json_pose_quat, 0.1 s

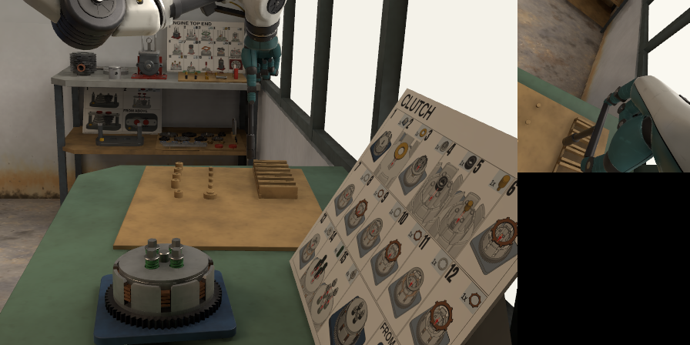R 563 -434 989, -1 0 -100, 83 56 -1, 52, tips 14 3 124, 15 94 127, 6 45 63, -10 43 56, -22 41 51. Base. Camera -448 -1131 1175, 80 53 -28, 56 -83 4
{"arm": {"position": [0.563, -0.434, 0.989], "rotation": [0.002, -0.469, -0.883, 0.003], "gripper": 0.052, "thumb": [0.014, 0.003, 0.124], "index": [0.015, 0.094, 0.127], "middle": [0.006, 0.045, 0.063], "ring": [-0.010, 0.043, 0.056], "little": [-0.022, 0.041, 0.051]}, "base": [0.000, 0.000, 0.000]}

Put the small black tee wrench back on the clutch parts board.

{"arm": {"position": [0.562, -0.440, 0.974], "rotation": [-0.001, -0.450, -0.893, 0.000], "gripper": 0.036, "thumb": [0.016, 0.018, 0.124], "index": [0.015, 0.082, 0.128], "ring": [-0.010, 0.043, 0.055], "little": [-0.021, 0.041, 0.052]}, "base": [0.000, 0.000, 0.001]}
